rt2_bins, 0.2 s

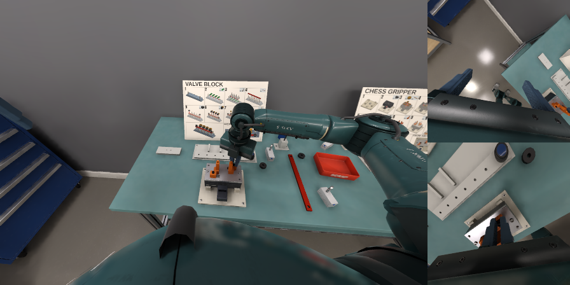R 423 -151 958, 1 0 -100, -63 -78 0, 9. L 403 400 1209, 24 8 -97, 34 -94 0, 110. Base. Head -10 45. Camera 110 -14 1396, 70 -12 -71, -17 -98 0

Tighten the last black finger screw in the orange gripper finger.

0 128 127 128 128 127 126 254 128 128 128 128 128 128 0 128 128 128 128 128
